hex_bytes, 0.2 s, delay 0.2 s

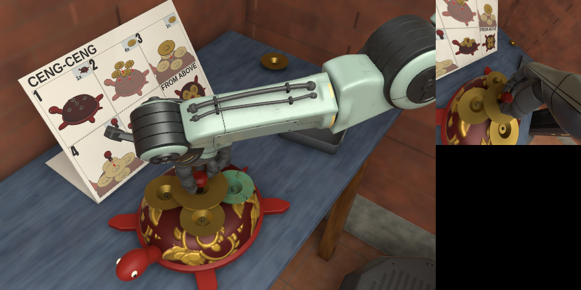R -35 611 517, 0 100 0, 47 0 88, 28, tips 20 32 149, 31 78 150, 9 79 150, -14 49 79. Camera 741, 0 71 70, 100 0 0

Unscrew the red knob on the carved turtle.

8078027FE7FF7FC651E978058177F97FC7D77F97FC7EB7F88008017E8
